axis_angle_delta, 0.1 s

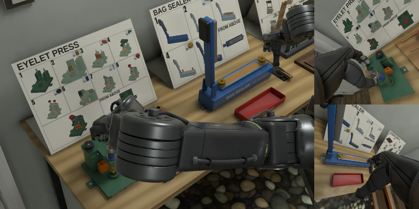R 466 89 279, 0 0 -100, 100 0 0, 81, tips 13 -10 103, 18 89 104, 3 89 105, -11 90 102, -24 88 86. L 271 556 160, 1 2 -100, -71 -70 -2, 41, tips 13 -13 105, 20 -66 106, 5 -66 105, -8 -34 56, -18 -33 50. Base. Camera -425 475 939, 73 -5 -68, -5 -100 1

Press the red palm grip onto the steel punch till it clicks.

right position: 0.0 0.0 0.0
left position: 1.7 -1.0 2.4; rotation: -0.86 0.50 0.02 0.9; gripper: 4.9; thumb: 0.0 0.5 0.0; index: 0.1 -0.4 0.0; middle: 0.0 -0.4 0.0; ring: 0.0 0.0 0.0; little: 0.0 0.0 0.0
base: 0.0 0.0 0.0
